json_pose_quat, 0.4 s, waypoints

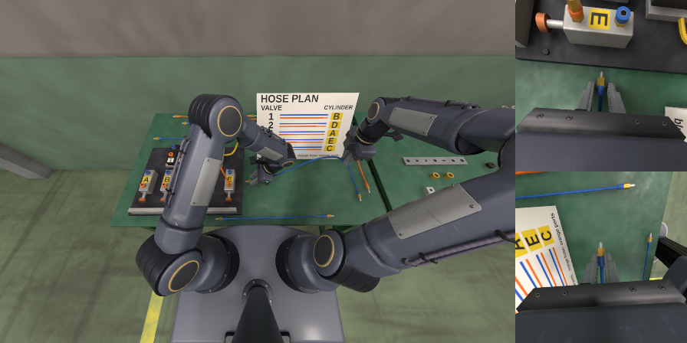R 396 -329 183, 0 4 -100, -100 0 0, 10. L 395 20 24, -1 53 -85, 100 1 0, 22. Base. Head 0 60. Camera 40 -2 714, 50 0 -87, 0 -100 0
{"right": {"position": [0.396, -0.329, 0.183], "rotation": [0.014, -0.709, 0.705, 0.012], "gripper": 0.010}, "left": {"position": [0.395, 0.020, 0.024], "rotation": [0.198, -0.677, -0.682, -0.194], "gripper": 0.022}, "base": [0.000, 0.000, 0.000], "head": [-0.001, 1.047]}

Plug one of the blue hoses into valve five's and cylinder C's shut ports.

{"right": {"gripper": 0.000}, "left": {"rotation": [0.196, -0.676, -0.682, -0.197], "gripper": 0.000}}
